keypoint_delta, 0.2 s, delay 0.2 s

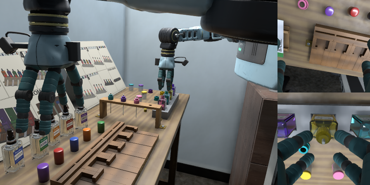R 129 215 901, 0 100 0, -30 0 -95, 28, tips 18 -22 131, 19 22 131, -19 22 131, -19 -22 131. L -146 136 350, 0 100 0, 13 0 99, 112, tips 19 66 131, 19 -66 131, -19 -66 131, -19 66 131. Base. Camera 301, 1 27 96, 100 -4 0

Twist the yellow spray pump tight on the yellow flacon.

R504500483463500491537499508t500500500i500500500m500500500r500501500 L500500500 B500500500
